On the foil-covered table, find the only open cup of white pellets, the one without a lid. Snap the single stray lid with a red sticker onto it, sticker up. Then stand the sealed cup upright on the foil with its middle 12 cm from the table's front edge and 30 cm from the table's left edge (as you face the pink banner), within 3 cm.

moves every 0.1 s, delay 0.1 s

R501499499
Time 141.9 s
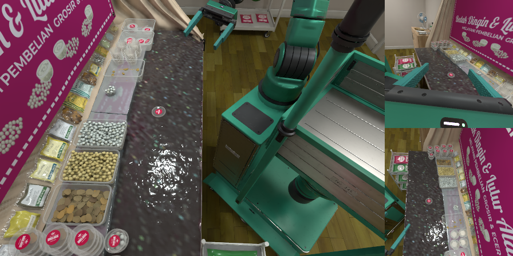C556 R507617432444529422418498558128e602523466

R498502497501500499500
R492507494502501496492
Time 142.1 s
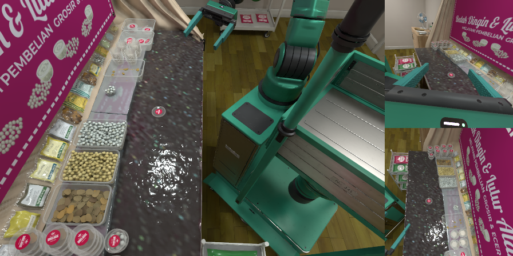C556 R507617432444529422418498558128e602523466

R484514489504503493500
R477520485507504489491
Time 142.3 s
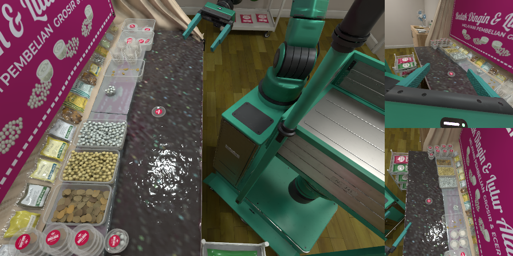C556 R504619430445532423419500558120e601522466

R471526480509505486500
R469530478510506486492
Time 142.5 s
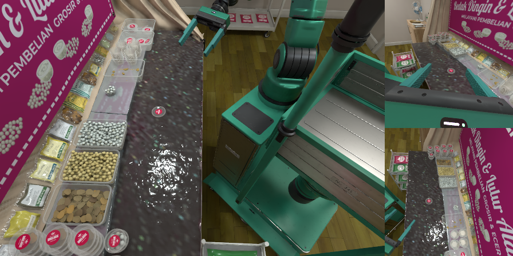C556 R498624427446541427421504561111e596520462

R468532475511507486500
R469533474511508485491
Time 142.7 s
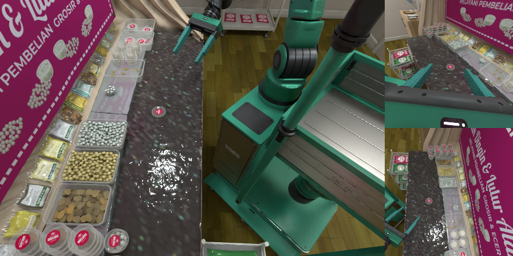C556 R493630423447549431423507564103e590518457

R472533473512509486500
R472533472512510487492
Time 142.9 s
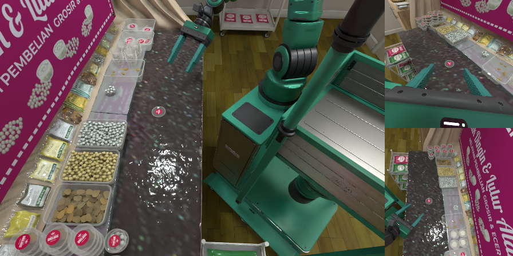C556 R484639416451562439429512570094e583516452

R473533471513510488500
R472535470513510488500
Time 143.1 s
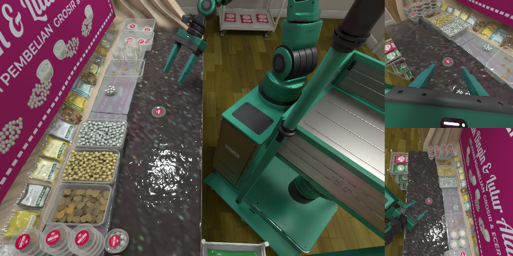C556 R478647411453571448435512575086e577515447

R474534470513511489500
R476533470513511490500e447518502
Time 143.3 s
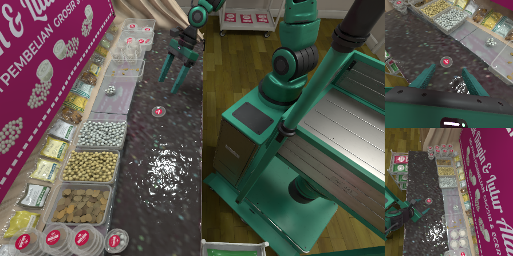C556 R472654404457580458441510580086e569516444

R479530471512510492500e446523505
R482526476511509494500e447523500
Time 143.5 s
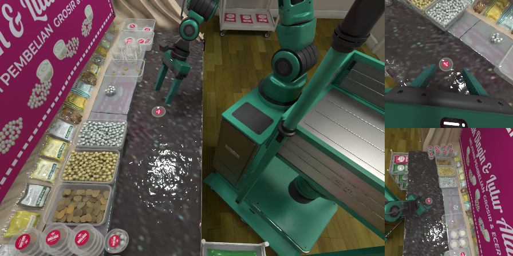C556 R468660399459585466447508584086e559518442

R487520480509508495500
R491514485506506497500
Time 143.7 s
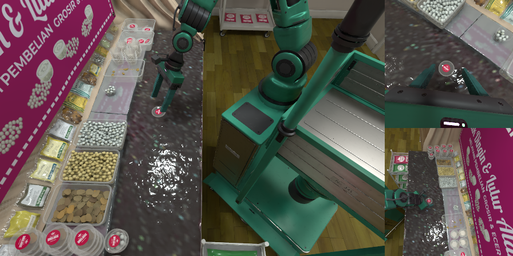C556 R464666394461589475452504588086e550522441

R495508491504504498500
hold
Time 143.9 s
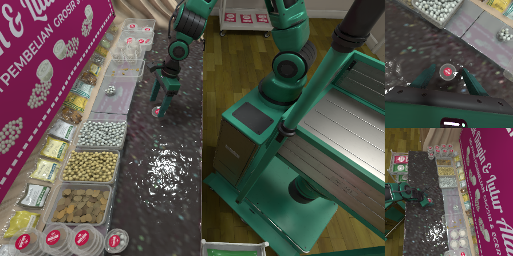C556 R462669391463591481457501590086e544524438

hold
hold
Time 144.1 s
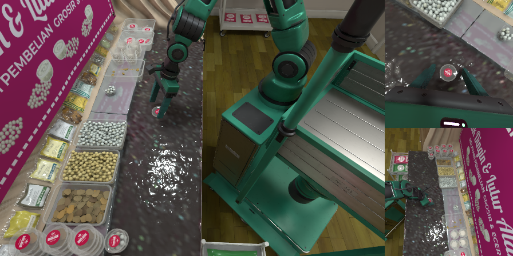C556 R461670390463591483458500591086e542525437

hold
hold
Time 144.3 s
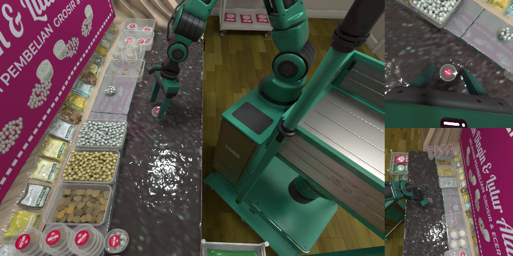C556 R461670390463591483458500591086e542524437

hold
R501499498
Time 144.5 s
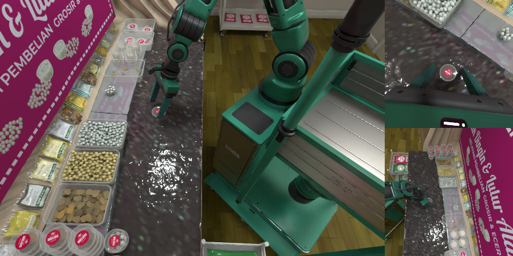C556 R461670390463591483458500591086e542524437

hold
hold
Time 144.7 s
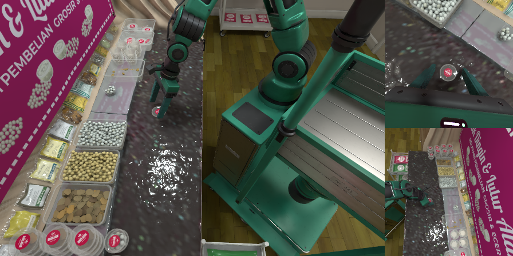C556 R461670390463591483458500591086e542524436

hold
R502504500
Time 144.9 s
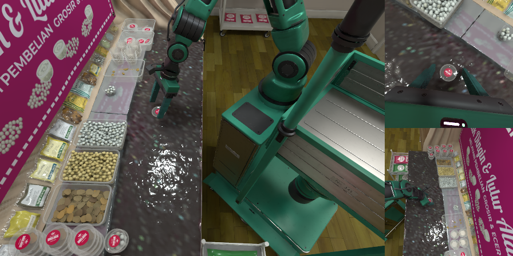C556 R461670390463591483458500591086e542524436

R503508501
R502509501
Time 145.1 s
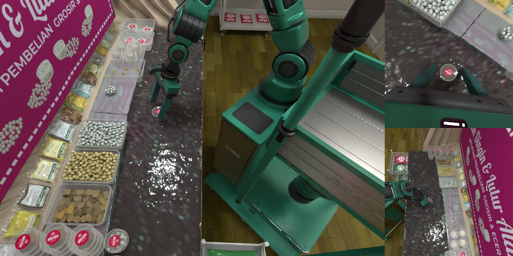C556 R462671390463591483458500591086e541525437

R502508500
R501505499
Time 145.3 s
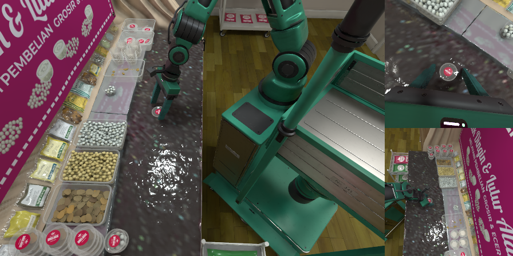C556 R462673391463591483458500591086e540526437

R501503499
hold
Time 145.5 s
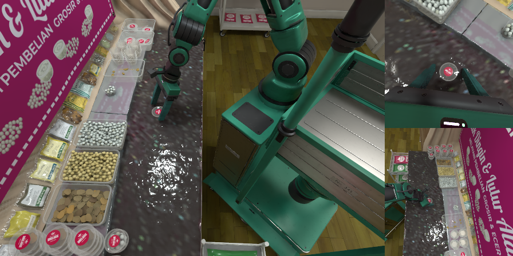C556 R462674391463591483458500591086e539527438

hold
R500500499
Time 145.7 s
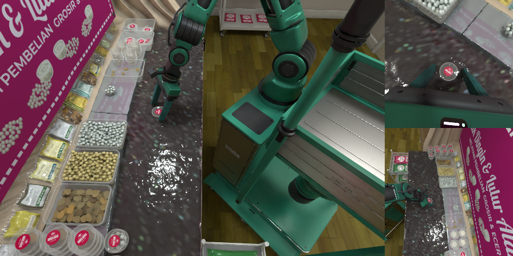C556 R462675391463591483458500591086e539527438

R500500499500500500470
hold
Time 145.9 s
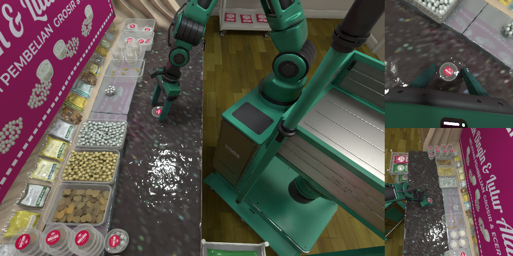C556 R462675391463591483458500591086e538527438

hold
hold
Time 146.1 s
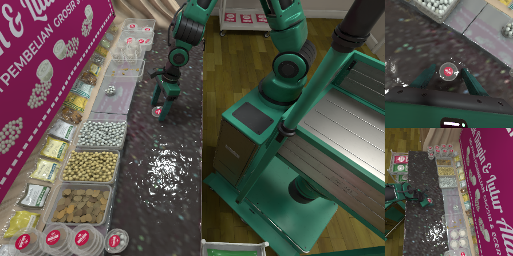C556 R462675391463591483458500591086e538527438

hold
hold
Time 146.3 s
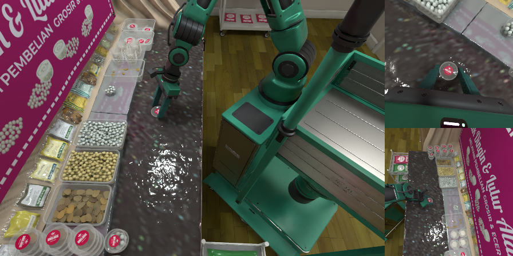C556 R462675391463591483458500591060e538527438

hold
R501500499500500500495
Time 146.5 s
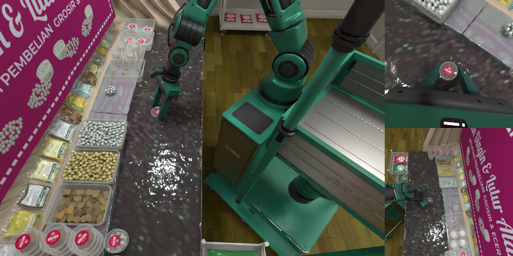C556 R462675391463591483458500591059e538527438

hold
hold
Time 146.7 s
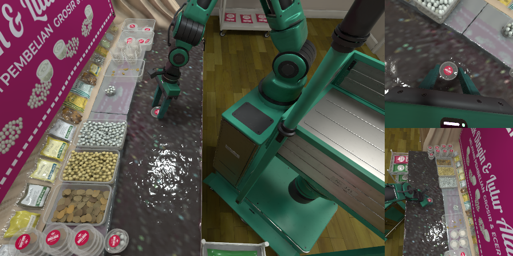C556 R462675391463591483458500591059e538527438

R500493500
R499484501
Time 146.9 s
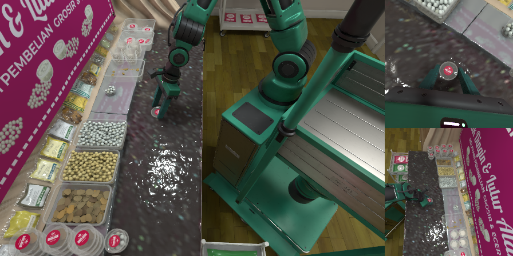C556 R462675391463591483458500591059e538527438

R494473505
R487467511500502500500
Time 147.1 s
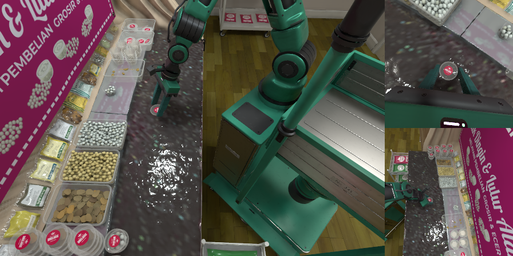C556 R462670391463591483458500591059e541525437

R476466520500504500500
R468471527500505500500
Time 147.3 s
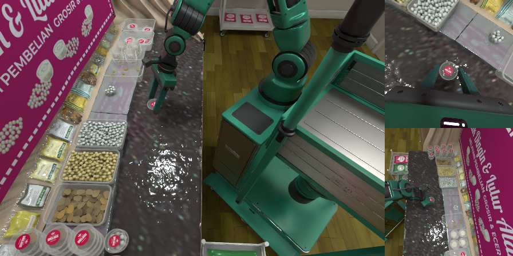C556 R458663394463591484460500592059e546522436

R463480532500506500500
R461487533500506500500
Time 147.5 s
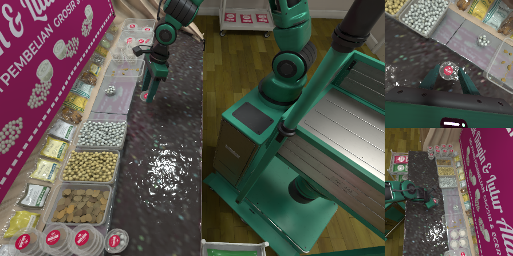C556 R450658401462591485463500593059e548521437

R460493533500506501500
R462496532500506501500
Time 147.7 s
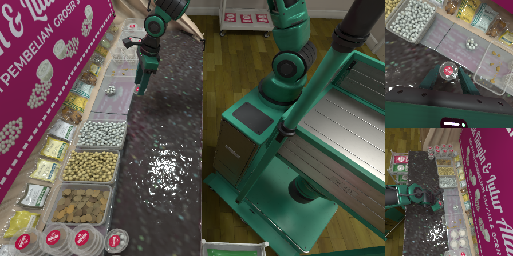C556 R444656406462592486466501594059e546523439

R468499528501505501500
R475501522501503501500
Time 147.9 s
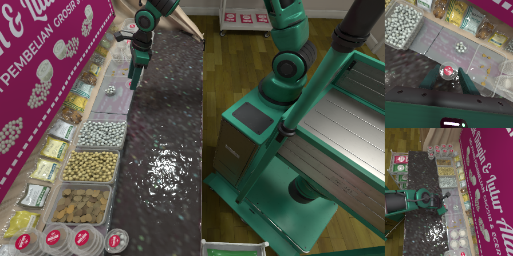C556 R435655414462591488471501596059e542526442

R482501515500502501500
R488500510
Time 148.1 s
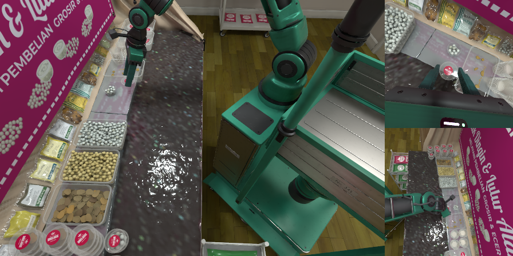C556 R428656420461591489473500596059e539529444

R494500505
hold
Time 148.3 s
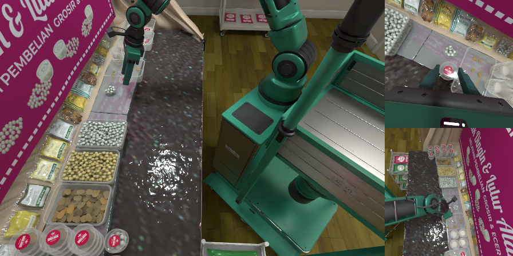C556 R427656422461591489474500597059e537530445

hold
hold
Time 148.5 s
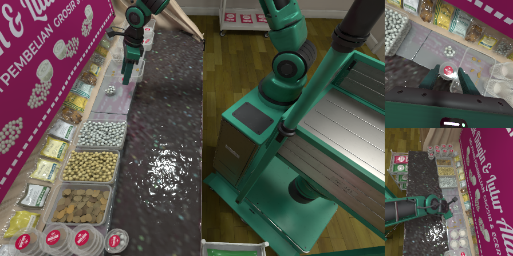C556 R426656422461591489474500597059e537531445

hold
R495498496
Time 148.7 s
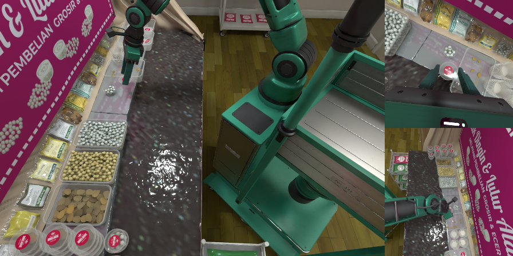C556 R426656422461591489474500597059e537531445

R487498494
R476500491
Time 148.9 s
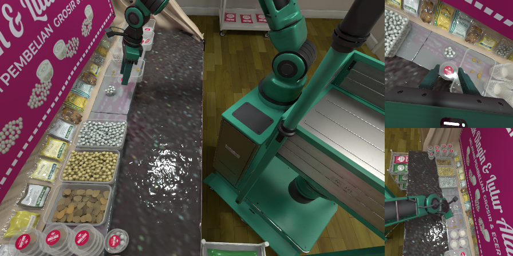C556 R424656421461591489474500597059e536531445

R469501489
R468503488
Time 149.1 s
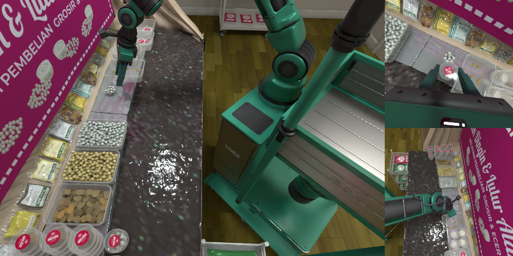C556 R418656419461591489474501596059e533533444

R471505489
R481509492
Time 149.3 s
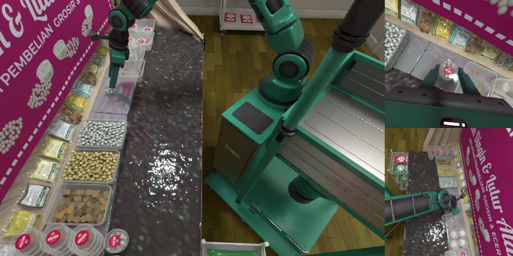C556 R411657417461592489474501596059e527537443

R490511495
R497510499
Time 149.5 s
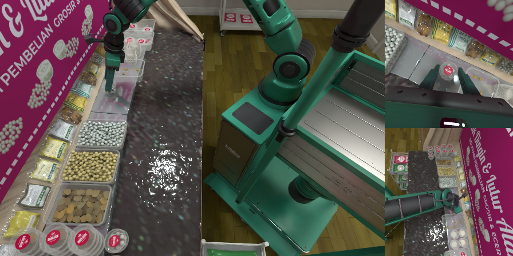C556 R408660416461591489474500596059e523540442

R500507499
R501505499
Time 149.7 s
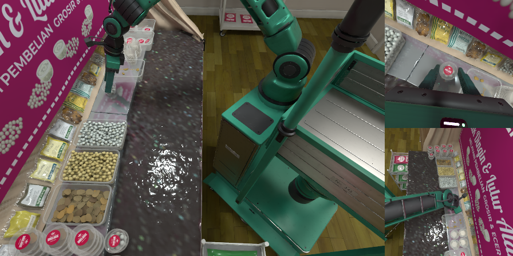C556 R407662416461591489474500597059e521542442

R501504499
R501503500
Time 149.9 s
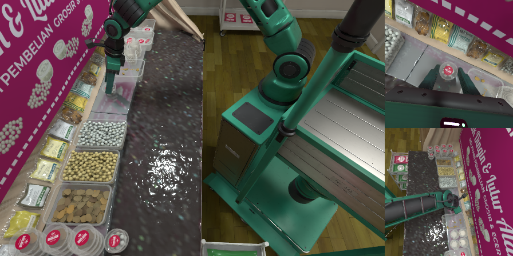C556 R407663416461591489474500597059e520543442

R501502499
R501502500
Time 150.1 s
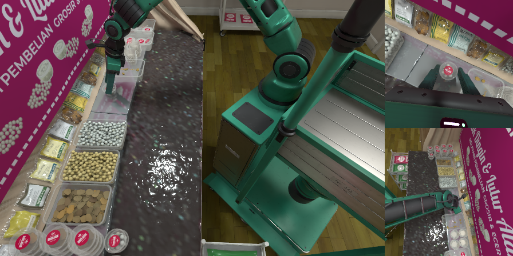C556 R407664415460591489474500597059e520543443

R501501500
R501498500
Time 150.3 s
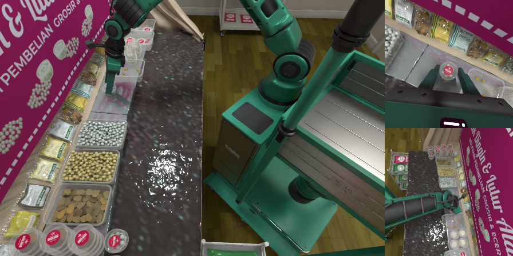C556 R407664415460591489474501597059e520543443

R501494500
R501489499
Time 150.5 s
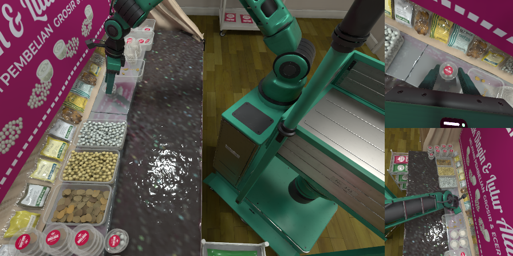C556 R407663416461591489474500597059e520543443

R501488499
R501492499
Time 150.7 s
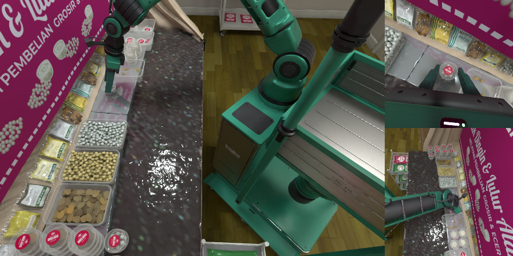C556 R407662416461591489474500597059e521542442

hold
hold
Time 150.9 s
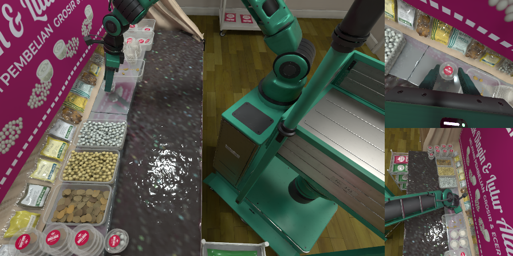C556 R407660416461591489474500597059e522541442

hold
hold
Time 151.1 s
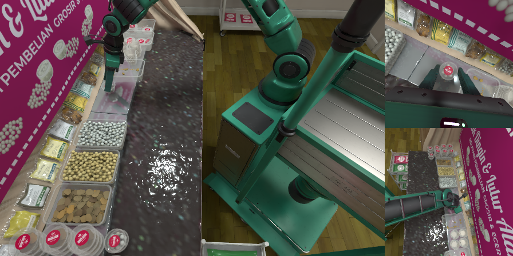C556 R407660416461591489474500597059e522541442

hold
R507496496
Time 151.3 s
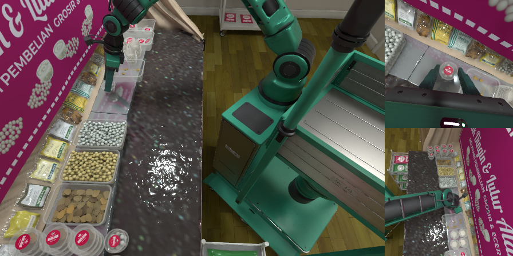C556 R407660416461591489474500597059e522541442

R514494492
R525491486500499500500
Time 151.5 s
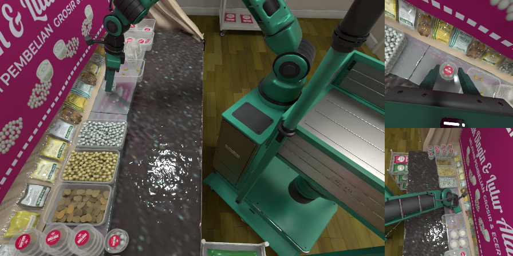C556 R409659415461591489474500597059e522541442

R534491480500496500500
R540490473500493500500
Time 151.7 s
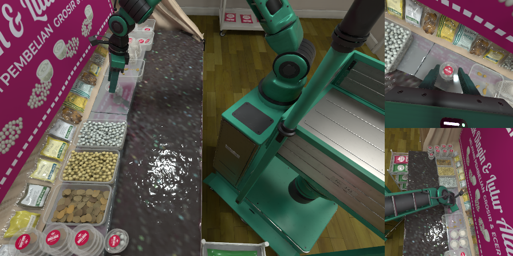C556 R415658411460591489473500596059e526537441

R544492467500491499500
R544493463500490499500
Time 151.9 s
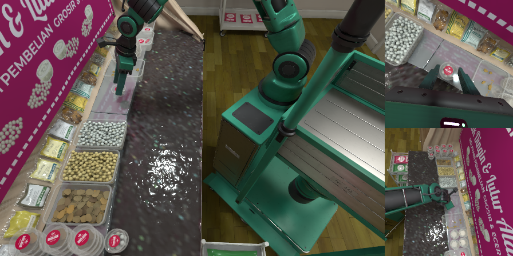C556 R424656405461591487467500594059e531533440

R542495461500489499500
R540496459500488499500
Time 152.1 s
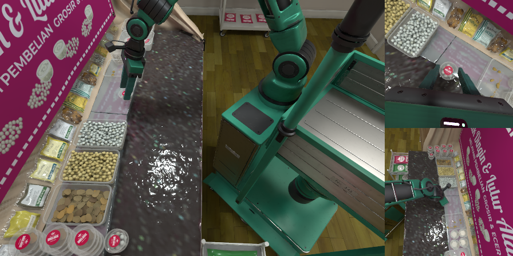C556 R433655397462591484460500592059e536528438

R538498457500487499500
R535499455500486500500
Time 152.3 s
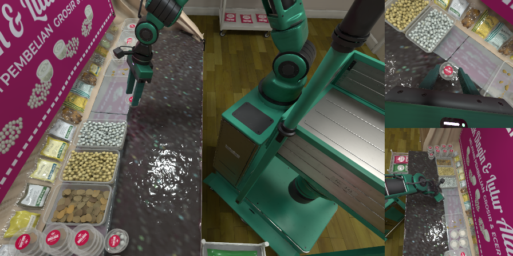C556 R441654389464591481452500588059e540525435

R534499453500486500500
R532499453499487499500
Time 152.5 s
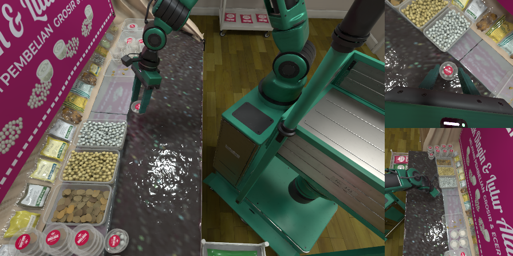C556 R449654379466591477443499582059e542523432

R531500451499486499500e491505498
R529501450500486500500e487506497
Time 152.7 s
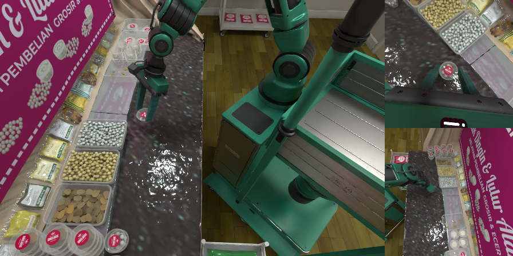C556 R455654368469591474435500576059e543522430

R526502450500487500500
R526503447500487500500
